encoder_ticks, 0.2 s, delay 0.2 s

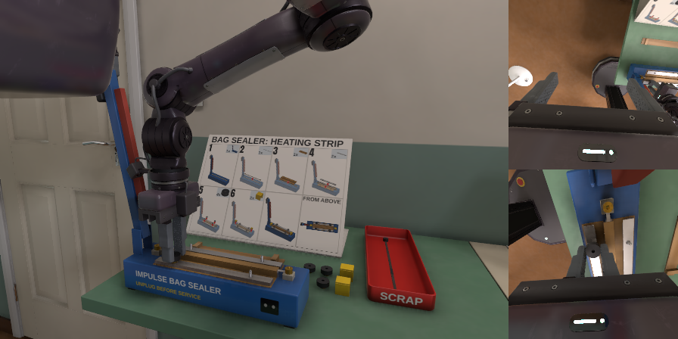R joints 81 15 -113 106 -68 -15 95, 334 -26 87, -1 -1 -100, 100 -10 0, 22. L joints 139 44 -132 97 -82 32 133, 494 289 401, 0 0 -100, 0 -100 0, 110. Torso joints 834. Base. Camera -130 -348 341, 92 33 -18, 34 -94 0
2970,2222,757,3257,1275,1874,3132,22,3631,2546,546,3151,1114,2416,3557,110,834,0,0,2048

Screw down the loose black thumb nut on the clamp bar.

2966,2222,761,3253,1271,1874,3156,17,3631,2546,546,3151,1114,2416,3557,110,834,0,0,2048
